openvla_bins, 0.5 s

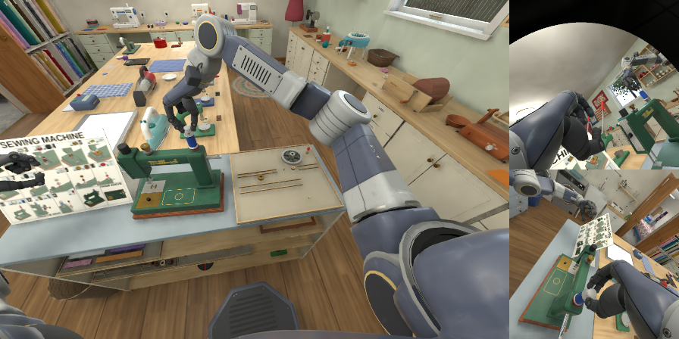R -194 -123 489, -2 67 74, -100 -6 3, 14, tips 15 32 124, 24 61 125, 6 61 125, -10 43 56, -22 42 51. L -570 -3 460, 68 -20 70, -29 81 51, 12, tips 17 -28 106, 17 -66 108, 6 -43 74, -10 -40 66, -21 -39 59. Base. Head -11 50. Camera 624, 0 -64 -76

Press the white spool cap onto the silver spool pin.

128 127 127 128 128 128 1 128 128 128 128 128 128 128 128 128 128 128 128 128 128 128 128 128 128 128 128 128 31 128 128 128 128 128 128 128 128 128 128 128 128 128 128 128 128 128 128 128 128
